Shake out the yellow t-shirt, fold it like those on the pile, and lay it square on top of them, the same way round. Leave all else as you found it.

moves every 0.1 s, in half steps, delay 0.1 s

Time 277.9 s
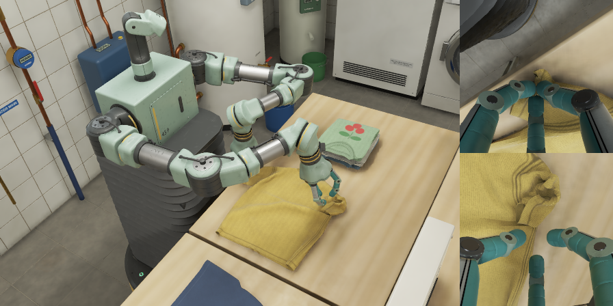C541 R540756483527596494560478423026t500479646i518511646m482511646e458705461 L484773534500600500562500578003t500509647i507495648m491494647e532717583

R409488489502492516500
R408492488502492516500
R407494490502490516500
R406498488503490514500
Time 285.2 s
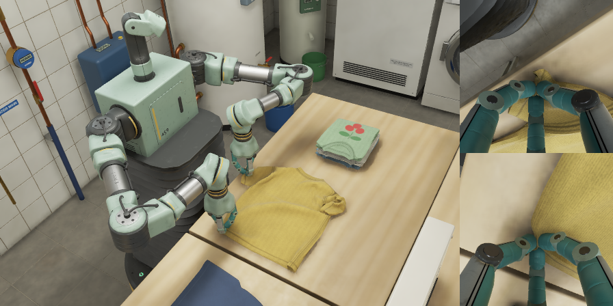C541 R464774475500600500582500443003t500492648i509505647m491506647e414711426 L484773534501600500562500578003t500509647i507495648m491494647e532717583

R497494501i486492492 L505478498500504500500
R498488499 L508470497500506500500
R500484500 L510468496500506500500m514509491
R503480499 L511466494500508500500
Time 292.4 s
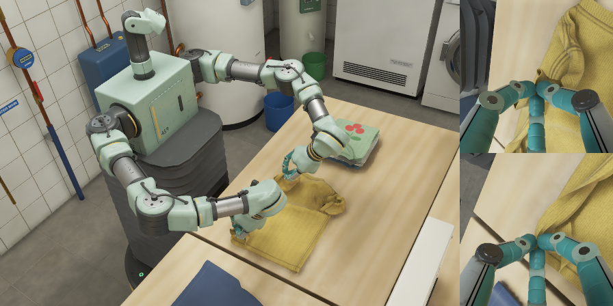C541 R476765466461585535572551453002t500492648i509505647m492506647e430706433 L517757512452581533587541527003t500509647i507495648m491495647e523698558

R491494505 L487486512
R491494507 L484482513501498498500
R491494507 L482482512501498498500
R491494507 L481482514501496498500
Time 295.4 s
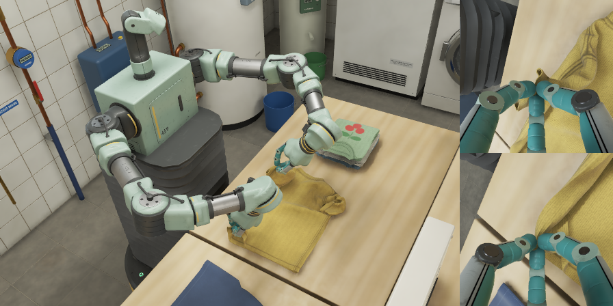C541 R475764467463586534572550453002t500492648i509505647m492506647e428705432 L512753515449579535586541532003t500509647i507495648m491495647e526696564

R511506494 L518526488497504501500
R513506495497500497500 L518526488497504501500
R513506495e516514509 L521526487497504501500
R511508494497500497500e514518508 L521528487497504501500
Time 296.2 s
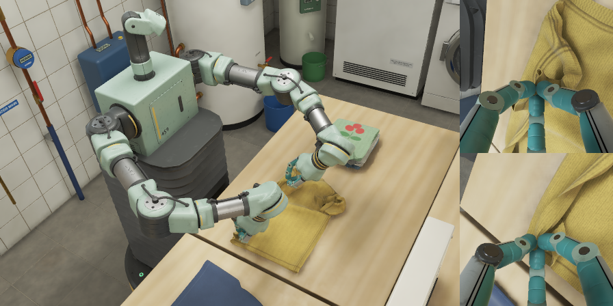C541 R479768464465588532574546451002t500492648i509505647m492506647e430709434 L521764509449579534586543527003t500509647i507495648m491495647e520703551

R506508500497500497500 L514520493496504498500
R503506499 L511516494496504498500
R503506499 L509514495496502498500
R501504498498500499500 L505510498497502497500
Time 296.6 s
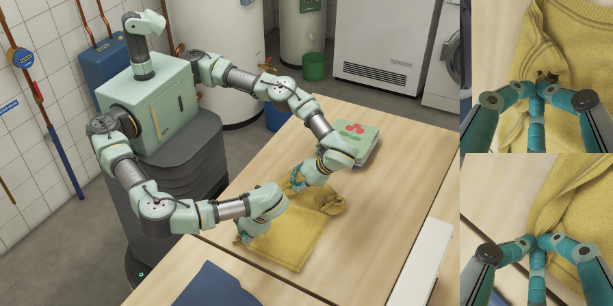C541 R480770463467589531575545451002t500492648i509505647m492506647e430710434 L523767507450580534587543524003t500509647i507495648m491495647e517705547

L504508500
hold
R499498502499500497500 L497500503498500499500
hold
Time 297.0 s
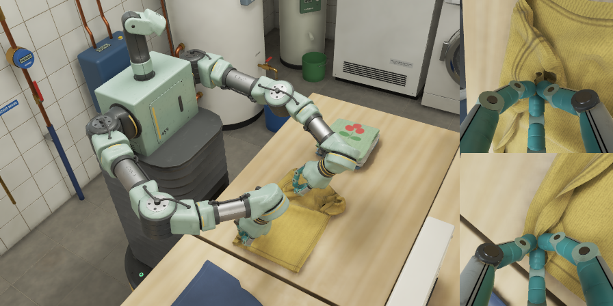C541 R481771463467589530575544451002t500492648i509505647m492506647e431710434 L525769506452581534587543523003t500509647i507495648m491495647e515707544

hold
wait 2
L495496507
hold
Rt500510494i490494493m511493493 Lt500491495i487508491m511506493
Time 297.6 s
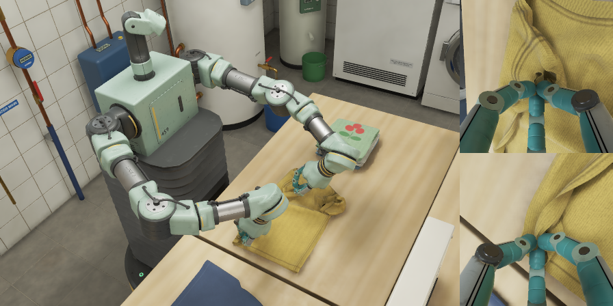C541 R481771463468590530575544451002t500492648i509505647m492506647e430710434 L525769506452581533587543523003t500509647i507495648m491495647e515707545

Rt500498498i500500497m500499497 Lt500502498i499502496m501500497
Rt500485499i511506499m489505499 Lt500514499i512495498m490494499
Rt500482499i513508500m486507500 Lt500517500i515492499m487492500
Rt500485500i513507501m487507501 Lt500515500i515492500m487492501
Ri507504501m493504501 Lt500506500i508495500
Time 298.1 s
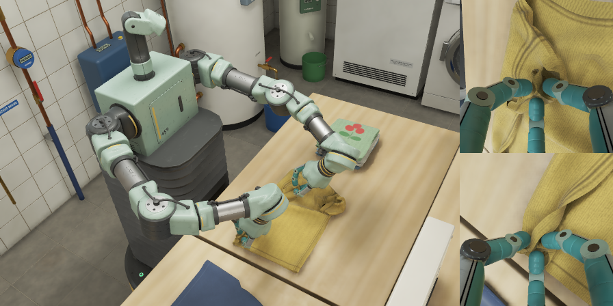C541 R481771463468590530575544451021t500480646i516509645m484509646e430710434 L525769506452581533587543523021t500520646i515491646m484491646e515707545

Rt500498500 Li503498500m497498500
hold
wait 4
R499492502498500499500 L496494505
R502486501497500497500 L498488504497500497500
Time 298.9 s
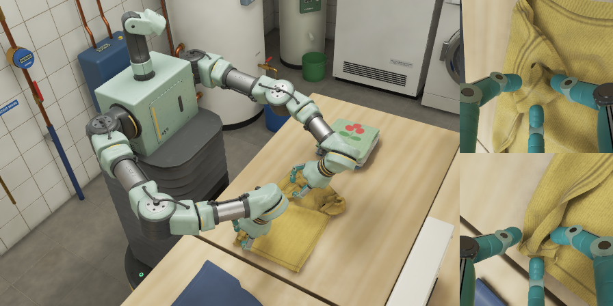C541 R481771463468590530575543451036t500473646i523513646m478513647e430710434 L525769506452581533587543523037t500526646i523487646m477487646e515707545

R504478500493500495500 L501480503494500493500
R505472498492500493500 L500472504493500491500
R507466499489500489500 L503468503492500488500
R504462500489500489500 L504466502492500488500
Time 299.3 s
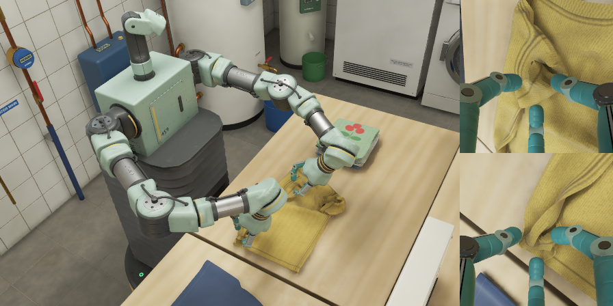C541 R482767462471592526577539449036t500473646i523513646m478513647e430708433 L526765505455584531589540522037t500526646i523487646m477487646e517704548

R504460500489500489500 L506468500492500488500
R504464500491500490500 L505468498492500488500
R505468498491500490500 L505470498492500488500
R503472499493500491500 L505474498493500491500
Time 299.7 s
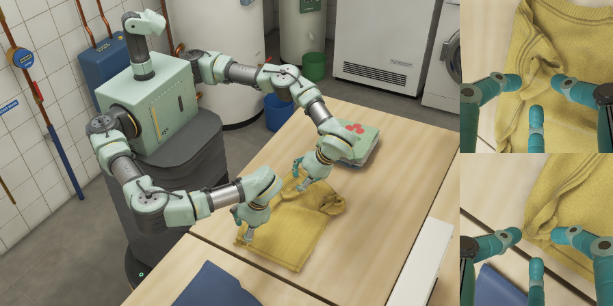C541 R483761462477595521579530447036t500474646i523513646m478513647e428703432 L527760505462589526592534520037t500526646i523487646m477487646e520699552

R501478498494500493500 L504482500494500493500
hold
hold
R499498502 L497498503
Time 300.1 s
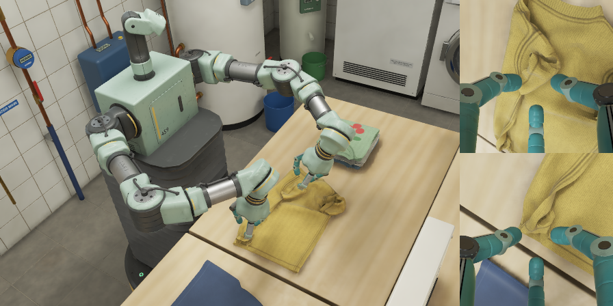C541 R484758461481597518580526446036t500474646i523513646m478513647e427701432 L529758504465591524593531519037t500526646i523487646m477487646e521696555

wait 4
L495498507
hold
hold
hold
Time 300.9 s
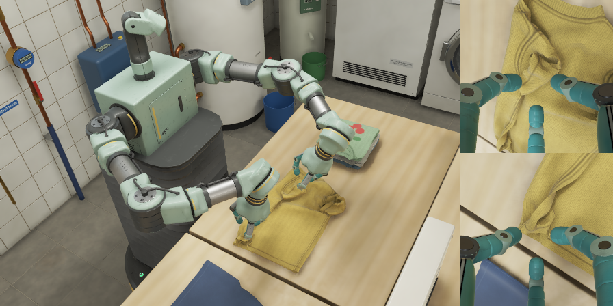C541 R484758461481597518580526446036t500474646i523513646m478513647e427701432 L528758504465591524593531519037t500526646i523487646m477487646e522696555

R500496500500494500500t500503500i497499500m503499500 L496498505497506497500
R503496499501488498500i496498499m504497499 L493498506493512495500
R505494498500482496500i498499500m502499500 L490498509492516493500
R505494498500480496500t500502500i497498499m504498499 L488498508491518490500
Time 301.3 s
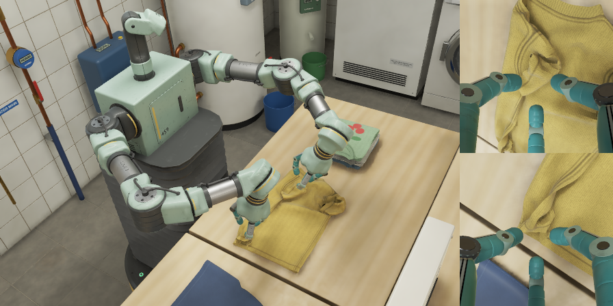C541 R484758460480597517582526449032t500476646i521512646m479512647e427701432 L528758504467592523594530515037t500526646i523487646m477487646e522695557

R506492496500478496500t500506498i493496497m508496497 L486498507487522488500
R507492494500478496500t500501500i499499500m502499500 L487498505486524488500
R507492494500476496500t500499501i502501501m497502501 L486500507486526488500
R507492494500474496500i504502502 L486498507486528486500
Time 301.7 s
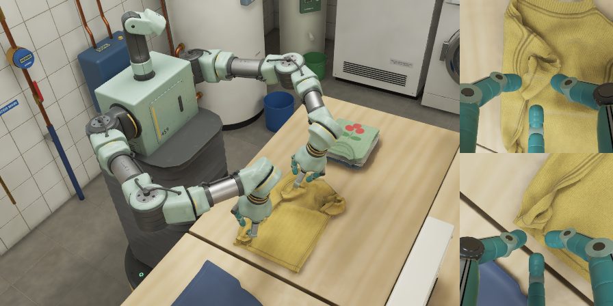C541 R485757459481597515589523460021t500480645i516509644m485509645e428701433 L526758505476595521597524501037t500526646i523487646m477487646e525693562

R507492494500472496500e510514506 L486500507484530485500
R509492495500470494500e513518505 L487500505483532484500
R509494495500468494500m499500500 L487504505483534484500
R509490493500468494500 L490502504483534484500e512502529
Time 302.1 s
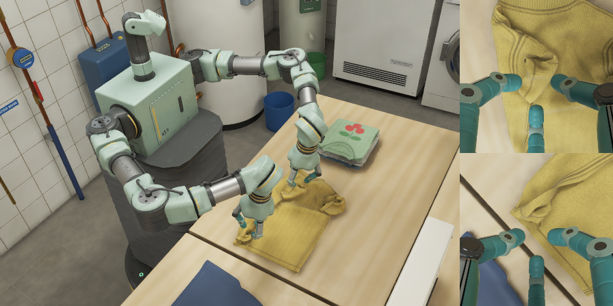C541 R487757458482598512595521476029t500477647i520511646m481512646e429703433 L524759506489598515597514481037t500526646i523487646m477487646e527692567

R507494492500468494500 L489508506483534484500
R510492491500466494500 L489508506481534484500
R511492489499464493500 L489506506482536482500
R510494491499464493500 L488508508482536482500
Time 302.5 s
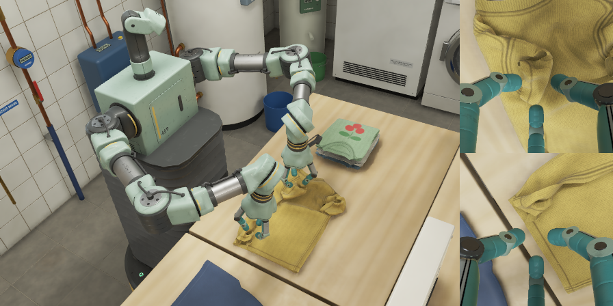C541 R489755456483598509598517496029t500477647i520511646m480512646e430704434 L523760506501600505592501460037t500526646i523487646m477487646e529692573

R510494491499462493500 L488508508482536482500
R512492492501462492500 L489508506481536484500
R512492492501460492500 L491508505481534484500
R510494491501460492500 L493510506481534484500
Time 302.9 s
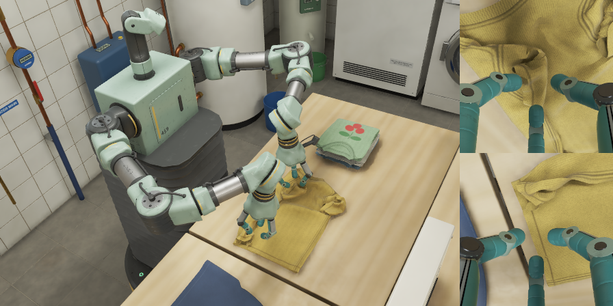C541 R491755454486599505597513519029t500477647i520511646m480512646e431706434 L522762507512599492580485441037t500526646i523487646m477487646e531693579

R508496490499460493500 L493510506482534482500
R508496490499460491500 L493510508483532484500
R510494491499458491500 L493512508487524488500
R511496489501458492500 L493514506492514493500
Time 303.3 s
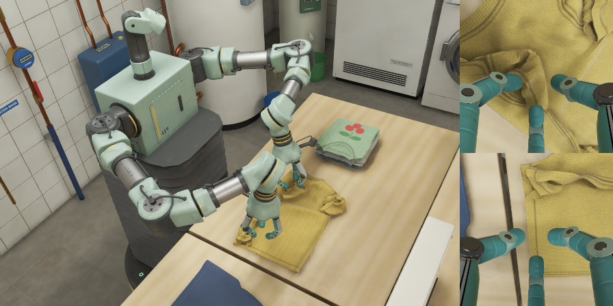C541 R493754452490600502590508543029t500477647i520511646m480512646e432709435 L521764507519595477563470428037t500526646i523487646m477487646e533695585

R511496489501458492500 L494516504
R511498489501458492500 L495518502
R513498490499458491500 L497518503
R512496492499458491500 L497518503
